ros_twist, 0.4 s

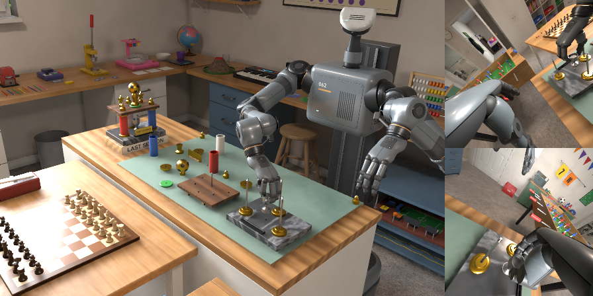R 625 98 125, 0 0 -100, 24 97 0, 25, tips 17 26 123, 25 68 124, 6 65 124, -14 43 56. L 482 368 243, 0 0 -100, -100 0 0, 96, tips 17 13 122, 29 -106 123, 6 -107 125, -18 -107 121. Base. Camera 1521 832 799, -63 -66 -40, -73 68 2

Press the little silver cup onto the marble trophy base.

right_twist: {linear: {x: 0.003, y: 0.007, z: -0.004}, angular: {x: 0.00, y: 0.00, z: 0.00}}
right_gripper: {position: 0.010}
right_thumb: {thumb_x: -0.006, thumb_y: -0.022, thumb_z: 0.010}
right_index: {index_x: 0.002, index_y: 0.012, index_z: 0.003}
right_middle: {middle_x: 0.000, middle_y: 0.012, middle_z: 0.007}
right_ring: {ring_x: 0.000, ring_y: 0.000, ring_z: 0.000}
left_twist: {linear: {x: 0.000, y: 0.000, z: 0.000}, angular: {x: 0.00, y: 0.00, z: 0.00}}
left_gripper: {position: 0.096}
left_thumb: {thumb_x: 0.000, thumb_y: 0.000, thumb_z: 0.000}
left_index: {index_x: 0.000, index_y: 0.000, index_z: 0.000}
left_middle: {middle_x: 0.000, middle_y: 0.000, middle_z: 0.000}
left_ring: {ring_x: 0.000, ring_y: 0.000, ring_z: 0.000}
cmd_vel: {linear: {x: 0.000, y: 0.000}, angular: {z: 0.000}}
